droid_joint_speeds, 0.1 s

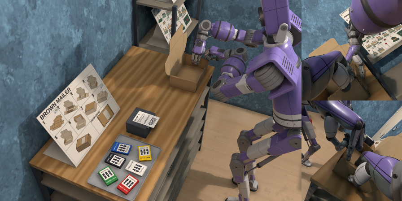R joints 58 41 -23 85 88 -91 -73, 480 -225 859, 1 7 -100, -3 100 7, 3, tips 14 39 123, 17 56 124, 4 57 124, -12 57 119. L joints 66 -13 -88 92 -33 -98 80, 431 -219 908, 58 -4 -82, -82 5 -58, 0, tips 21 -44 80, 17 -50 125, 6 -43 74, -10 -40 66. Torso joints 432. Base. Camera 66 1389 2067, 30 -66 -68, -91 -41 0

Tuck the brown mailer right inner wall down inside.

[-0.01, 0.01, 0.01, 0.02, 0.01, 0.00, 0.00, 1.00, 0.000, 0.000, 0.000, 0.000, 0.000, 0.000, 0.000, 0.000, 0.000, 0.000, 0.000, 0.000, 0.00, 0.00, 0.00, 0.00, 0.00, -0.01, 0.00, 1.00, 0.000, 0.000, 0.000, 0.000, 0.000, 0.000, 0.000, 0.000, 0.000, 0.000, 0.000, 0.000, 0.000, 0.000, 0.000, 0.00]
